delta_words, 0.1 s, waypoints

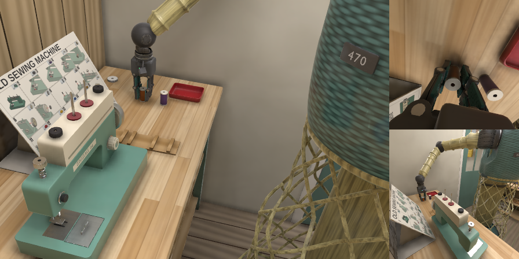R -141 663 1151, -1 100 0, 98 1 -21, 27. Base. Camera 694, 5 58 81, 100 -9 0

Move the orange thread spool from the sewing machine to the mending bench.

R left 2 away 1 tipaway 0 open 23 B500500500
